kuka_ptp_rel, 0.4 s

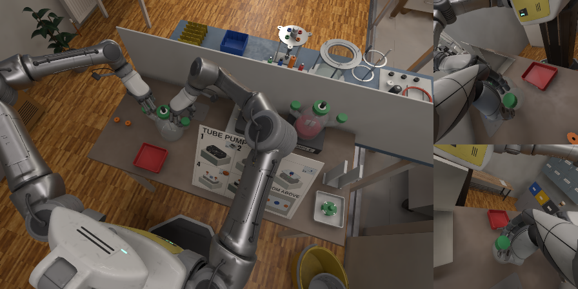R joints 109 28 -112 69 -15 72 77, 563 85 153, -1 0 -100, -75 67 0, 27, tips 15 29 134, 26 72 135, 7 71 135, -11 47 60. L joints 108 74 -102 100 150 -70 -79, 560 260 168, -1 1 -100, 35 94 0, 44, tips 14 -21 134, 26 -81 136, 7 -81 135, -11 -44 71. Torso joints 654. Base. Camera 185 -205 931, 38 16 -91, 35 -94 -2

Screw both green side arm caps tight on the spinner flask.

R: PTP_REL {A1 -0.19, A2 -0.05, A3 -0.05, A4 -0.11, A5 -0.02, A6 -0.02, A7 -0.15}
R: GRIP(12.0)
L: PTP_REL {A1 15.71, A2 7.16, A3 -19.94, A4 18.74, A5 -19.57, A6 32.04, A7 48.74}
L: GRIP(44.1)
SET_torso({t1 1.5})
